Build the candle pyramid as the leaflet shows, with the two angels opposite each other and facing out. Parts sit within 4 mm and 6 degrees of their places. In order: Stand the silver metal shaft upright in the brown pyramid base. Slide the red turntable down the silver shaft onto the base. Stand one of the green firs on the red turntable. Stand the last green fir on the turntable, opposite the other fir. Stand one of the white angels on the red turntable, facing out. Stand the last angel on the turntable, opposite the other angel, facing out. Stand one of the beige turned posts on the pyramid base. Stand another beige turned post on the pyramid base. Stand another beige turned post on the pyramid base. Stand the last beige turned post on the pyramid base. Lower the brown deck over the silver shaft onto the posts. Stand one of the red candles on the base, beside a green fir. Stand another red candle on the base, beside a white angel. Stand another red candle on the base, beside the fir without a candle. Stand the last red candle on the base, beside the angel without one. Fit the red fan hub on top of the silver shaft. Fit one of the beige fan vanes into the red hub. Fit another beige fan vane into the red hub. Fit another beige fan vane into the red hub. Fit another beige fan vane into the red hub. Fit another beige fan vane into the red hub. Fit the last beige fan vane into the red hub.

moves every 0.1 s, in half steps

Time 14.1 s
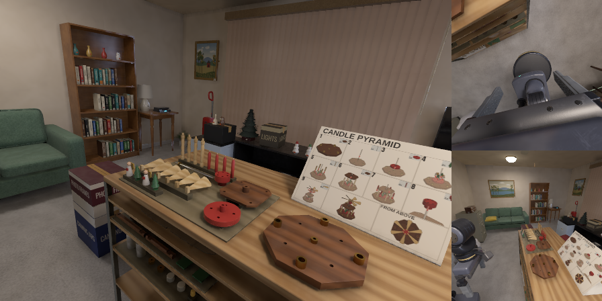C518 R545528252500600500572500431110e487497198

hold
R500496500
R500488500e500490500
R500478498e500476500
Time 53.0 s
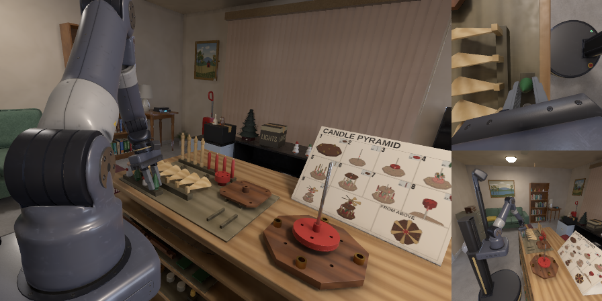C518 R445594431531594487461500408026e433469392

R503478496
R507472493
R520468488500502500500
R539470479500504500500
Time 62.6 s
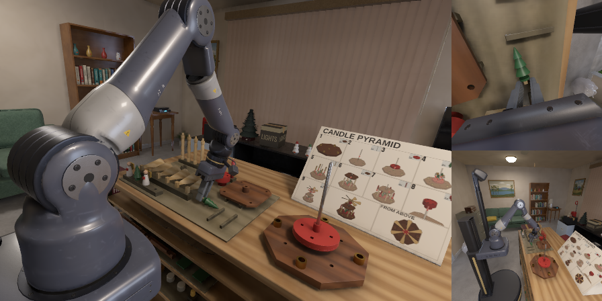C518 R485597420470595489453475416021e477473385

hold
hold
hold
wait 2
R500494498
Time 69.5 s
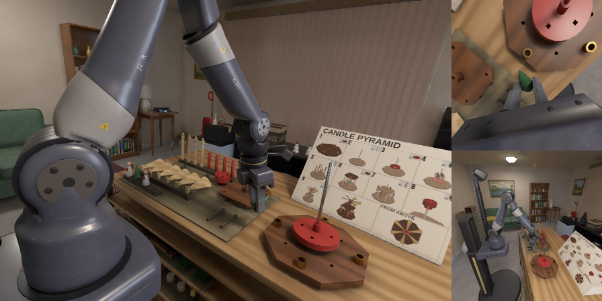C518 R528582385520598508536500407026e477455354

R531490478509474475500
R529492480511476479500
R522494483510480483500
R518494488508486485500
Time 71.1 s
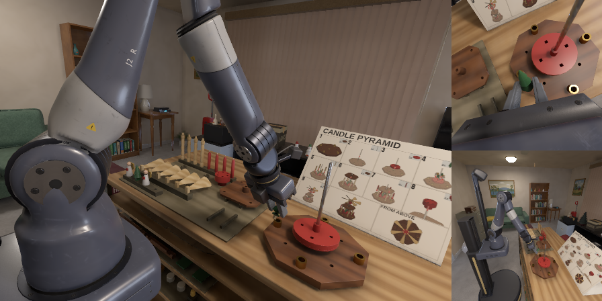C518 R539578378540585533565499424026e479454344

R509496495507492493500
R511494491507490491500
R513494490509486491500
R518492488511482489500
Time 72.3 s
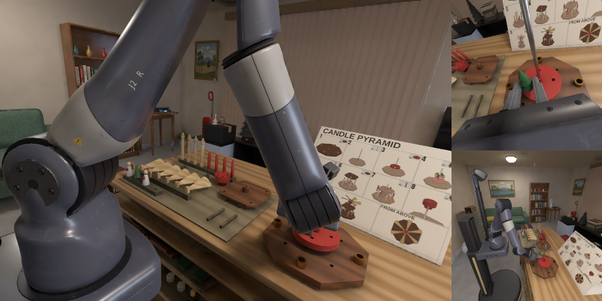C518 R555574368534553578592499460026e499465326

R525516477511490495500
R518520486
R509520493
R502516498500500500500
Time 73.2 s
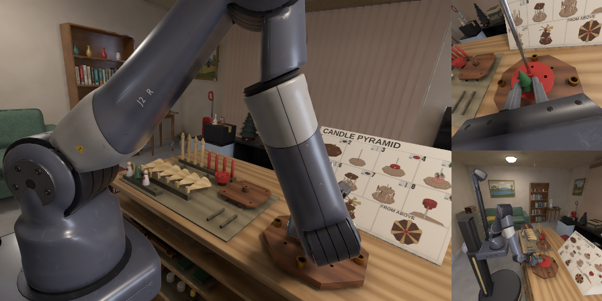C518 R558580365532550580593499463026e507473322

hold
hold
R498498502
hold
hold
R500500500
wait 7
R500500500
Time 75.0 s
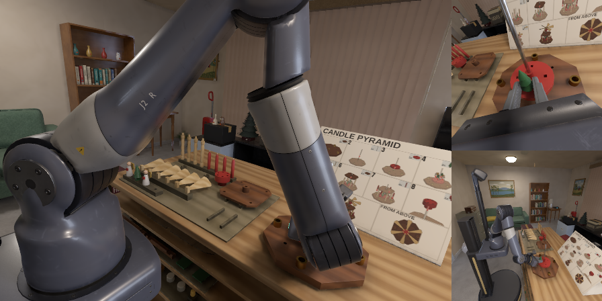C518 R558581366532549581593500464026e508474322

R498510502
R498510500
R500508500
R500506500
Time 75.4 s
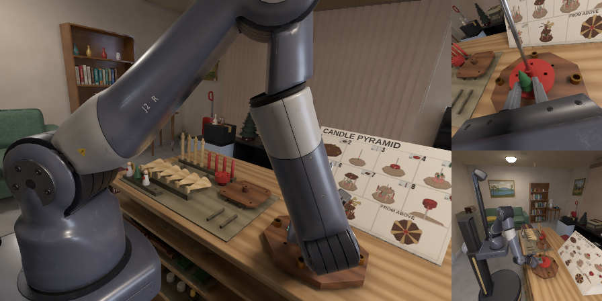C518 R558583366532549581593500464026e509476322

hold
hold
hold
R498500500500500500516
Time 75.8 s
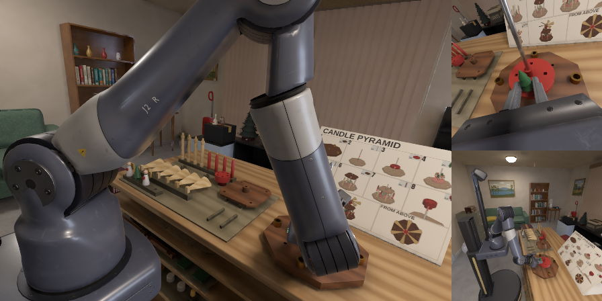C518 R558584366532549581593500464026e510476322

hold
hold
R500498500
R498496498
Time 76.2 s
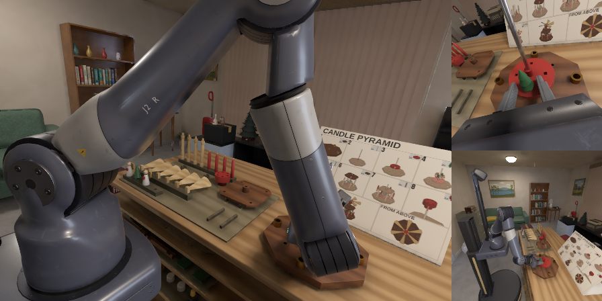C518 R558584366532549581593500464042e510476322

R497494494
R494492487
R492490483
R491486479
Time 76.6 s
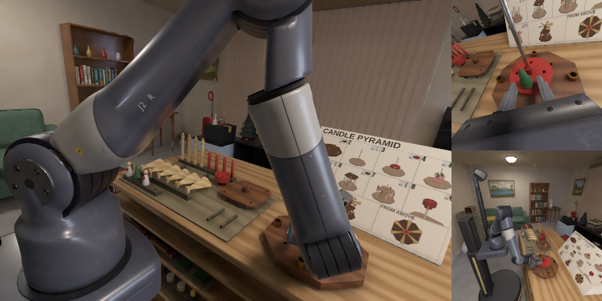C518 R557582363532549581593500464042e508475320

R489484474
R490482483
R491480493
R492476503
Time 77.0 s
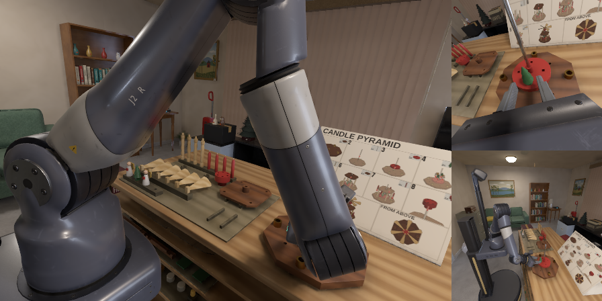C518 R555578359532549581593500464042e505472318

R491470507
R489460509
R485446510500502500500
R478430513498504500500
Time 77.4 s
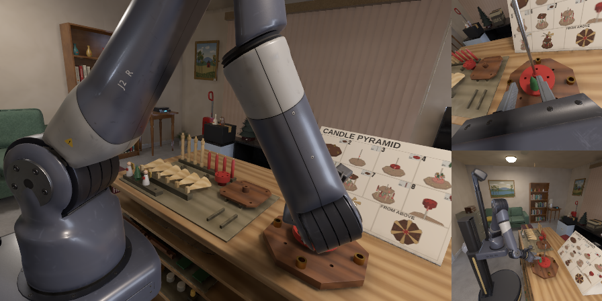C518 R552568361533550580593500463042e498465320

R472416516498506502500
R467410522496510501500
R462408527494514503500
R456412530494518503500
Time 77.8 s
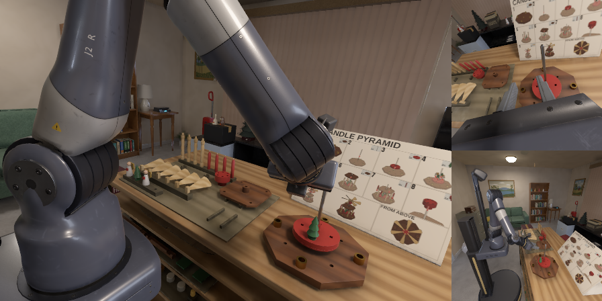C518 R545548367539554575589500454042e475451326

R449420536493522505500
R442436539491524507500
R438454542491526507500
R438476544491526507500
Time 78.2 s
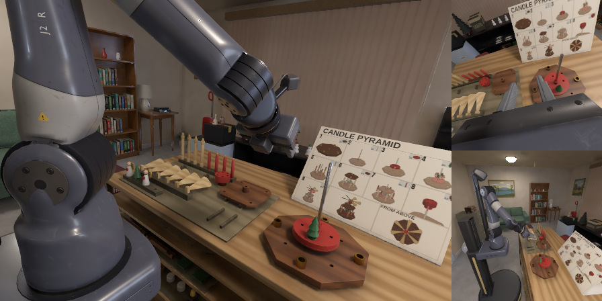C518 R532536376549560563579500438042e444445330

R442496541491522507500
R451506536493518505500
R460508527495516505500
R469508520497512506500
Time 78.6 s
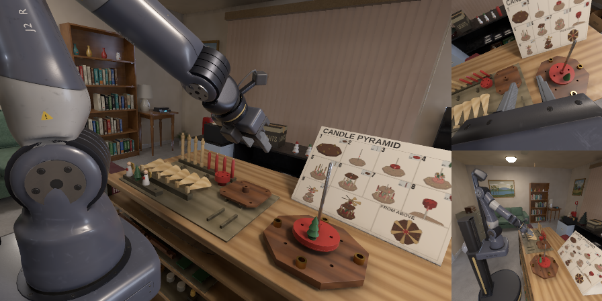C518 R522537383555565552569500428042e431446326

R476506517499510504500
R482504514500508502500
R485504510498506502500
R487504508497504504500
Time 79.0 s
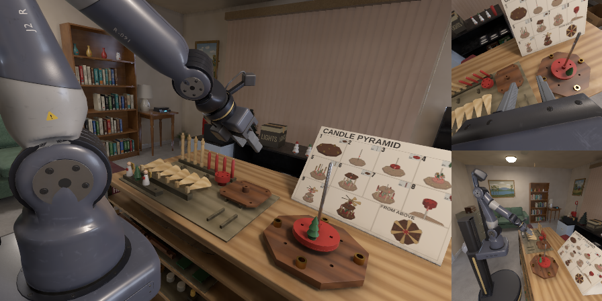C518 R517538385557567548565500424042e429446323

R489502509500504502500
R489502509500504502500
R489502507500504502500
R491502505500504502500
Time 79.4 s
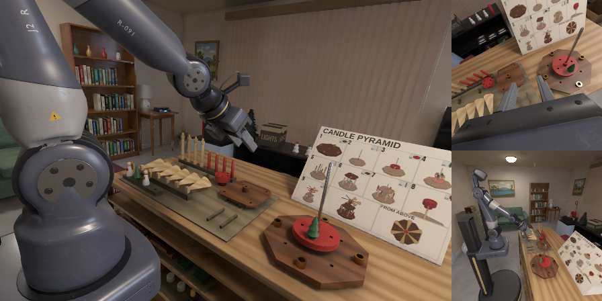C518 R515539387557568546563500422042e429446321

R491504505500504502500
R491504507500504502500
R491502507498504502500
R491502507498504502500
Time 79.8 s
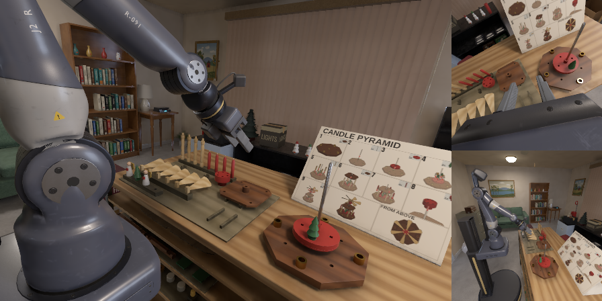C518 R513540388558569544561500420042e429446320

R491502507500504502500
R489504507500504502500
R489506507500504502500
R487506510500506502500
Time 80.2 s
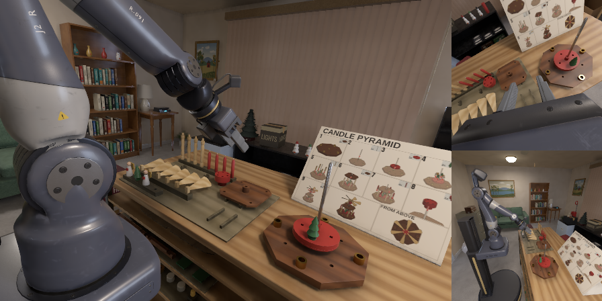C518 R511541390558570542558500418042e430446319

R482506512497508504500
R478506513497508504500
R476508517497510504500
R467512522497512506500
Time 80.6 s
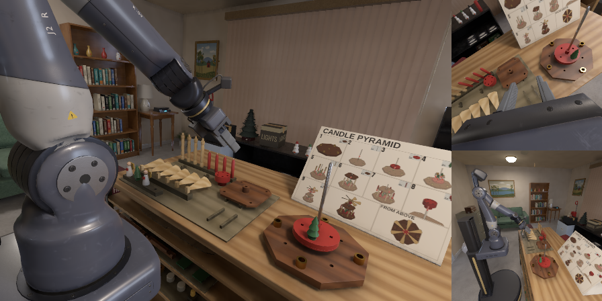C518 R505542393559572536552500414042e433446319

R458516529497516506500
R445522535497522508500
R434528542496526512500
R425530549496528514500
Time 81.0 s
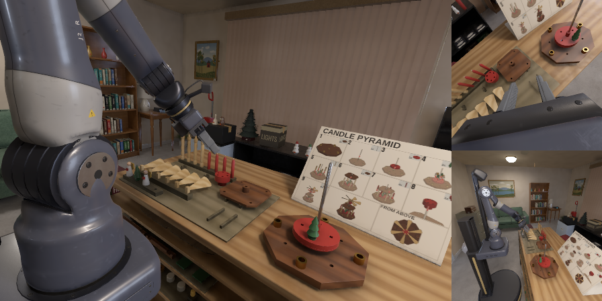C518 R492547402560577524536500407042e440445326

R418532552496530514500
R416534551496530514500
R415536551498532516500
R415534551498532516500
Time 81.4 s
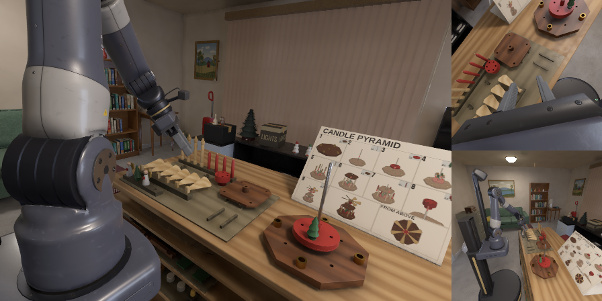C518 R474554413556583508513501401042e442446346

R414534553498532516500
R414534553500532516500
R414532555502532516500
R414530555502530516500
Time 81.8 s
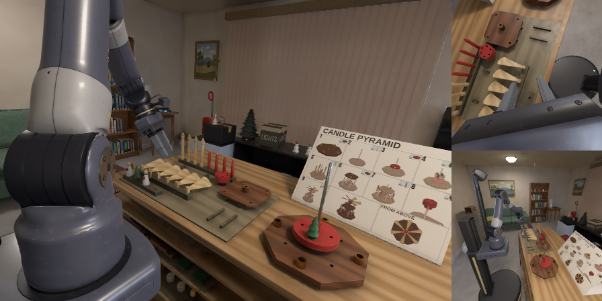C518 R455561425547588495490500401042e437452364

R414530557504532517500
R434522542502524512500
R469510520501512508500
hold
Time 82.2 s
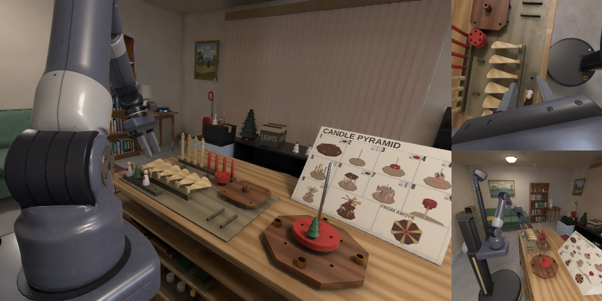C518 R443565433540591490476500403042e433457375

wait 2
R500500498
hold
R503500496
hold
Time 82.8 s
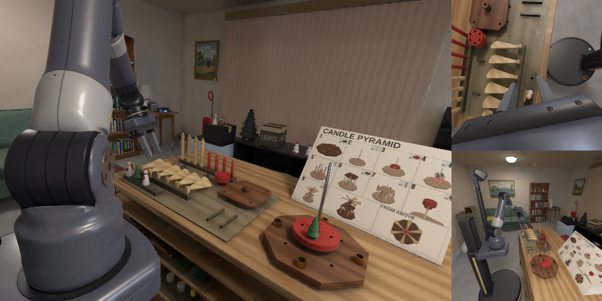C518 R443565433539591490476500403042e433457375

hold
hold
R465510524501512504500
R429524547503522508500
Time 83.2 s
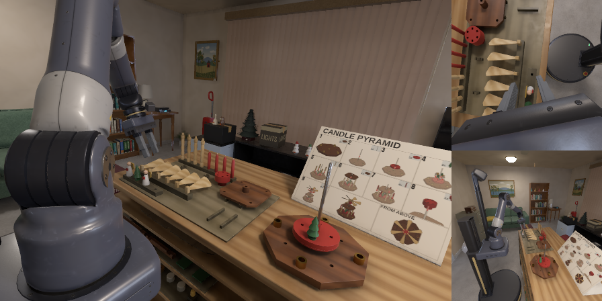C518 R438567436537592489470500405042e432458377

R422532554503520508500
R435530546503514506500
R451526532503508504500
R467524522
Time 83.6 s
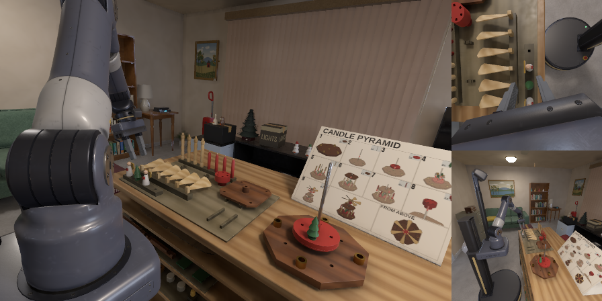C518 R425573445532594487461500408042e426467387

R480520513
R489518509
R496514503
R500512500
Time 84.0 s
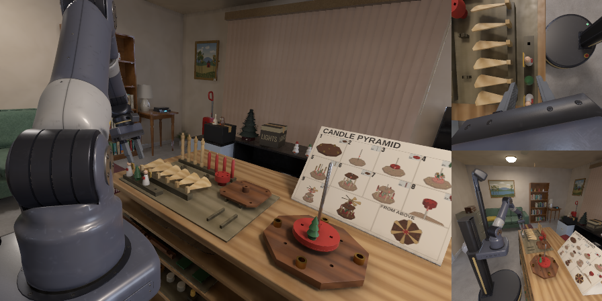C518 R423577447532594487461501408042e423470391

hold
hold
hold
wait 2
R500514498
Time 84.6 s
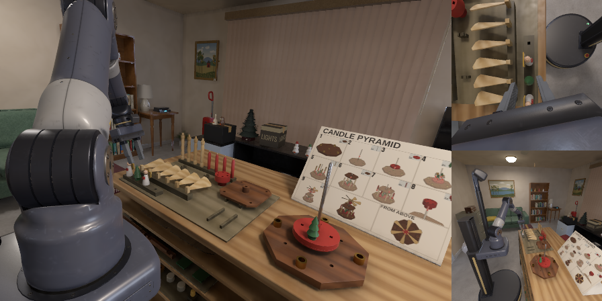C518 R423578447532594487461501408042e423470391

R500532498
R502546498
R502550498
R502544498
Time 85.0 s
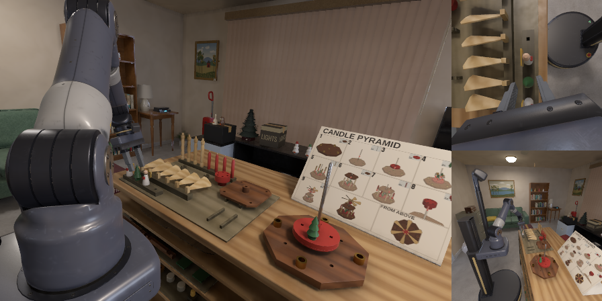C518 R423587447532594487461500408042e422475395

R500534498
R500528498
R500520498
R500514498
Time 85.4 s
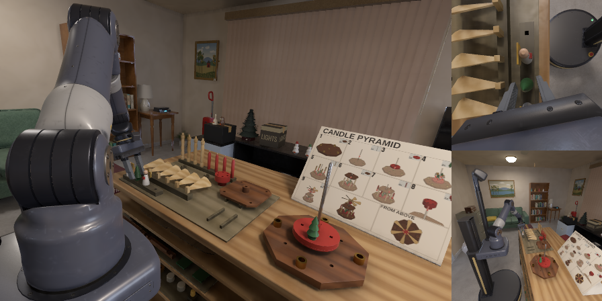C518 R423593447532594487461501408042e421478398

R500510498
hold
R502500498
hold
hold
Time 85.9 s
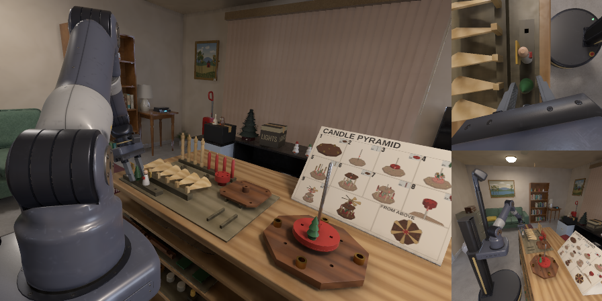C518 R423595447532594487461501408042e421479399

R500498498500500502481
hold
R500498498500500500500
hold
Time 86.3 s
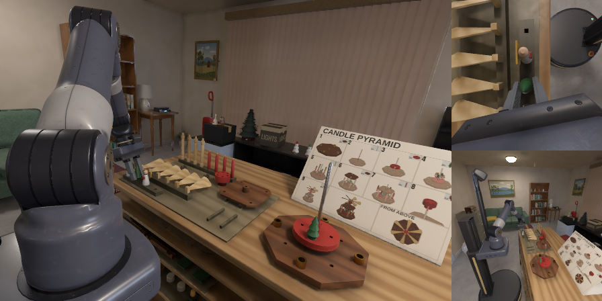C518 R423595447531594487461500408026e421479399

R500498498
R502490498
R502480498
R503470496
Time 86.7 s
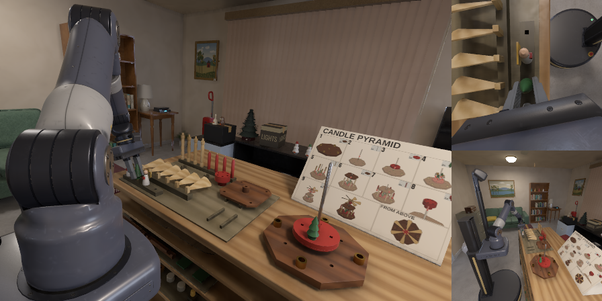C518 R423593447531594487461500408026e422478398

R503462496
R505448493
R512434487500502498500
R527420479500506498500
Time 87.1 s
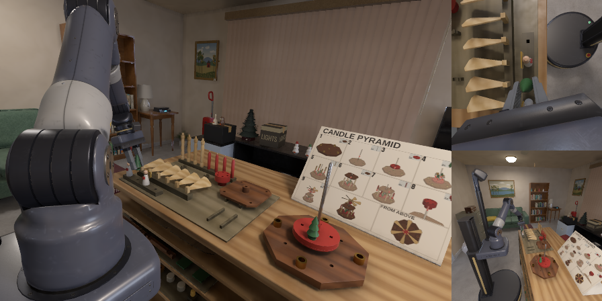C518 R424582446532594487461501408026e424471392

R544418474500510500500
R563432464500516500500
R580452456500522500500
R591476454500528500500
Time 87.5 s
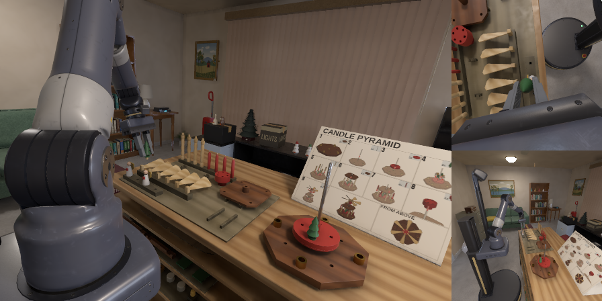C518 R437567439530594484450501413026e432461382

R595494452498532500500
R597502452498532500500
R595504452500532500500
R597504452500532498500
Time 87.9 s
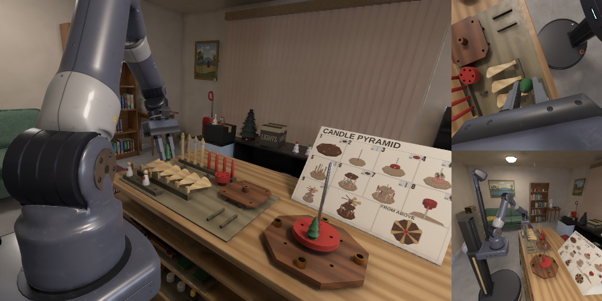C518 R458567429524594477431500428026e443458378

R597504452500532498500
R597504452500532500500
R597504452500532500500
R597504454500532498500
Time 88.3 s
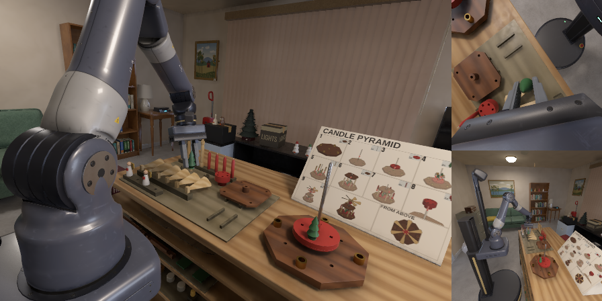C518 R479569419518594472415500447026e453457374

R595504454500532498500
R597504452500532498500
R597504452500532500500
R597504454500532500500
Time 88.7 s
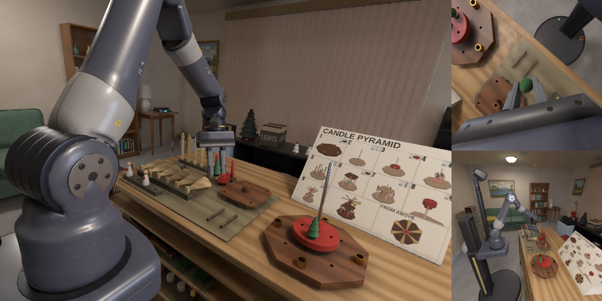C518 R500570409510594468405500469026e464458372

R597504456500532498500
R595504456500532498500
R595504454500532498500
R595506456500532500500
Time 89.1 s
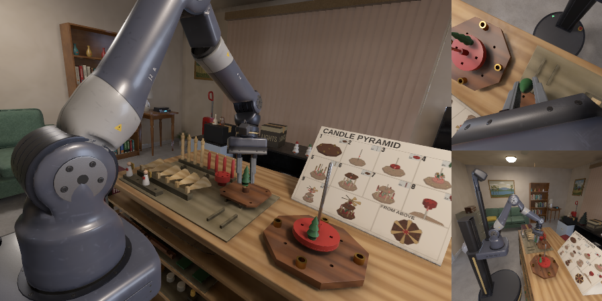C518 R521571399503594467400501494026e477462370

R597506456498532500500
R597504456498532498500
R595504456500532498500
R595506456500532500500
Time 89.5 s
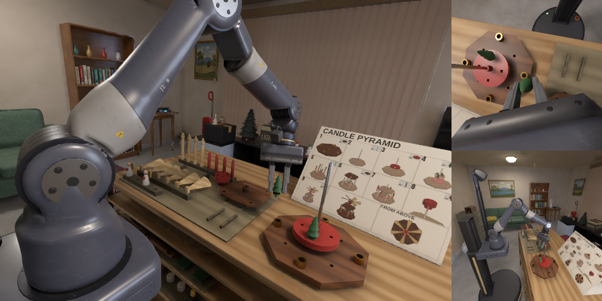C518 R543572390494594467402500519026e491469367

R595508456500530500500
R588512459500524498500
R578518462500516498500
R558520471
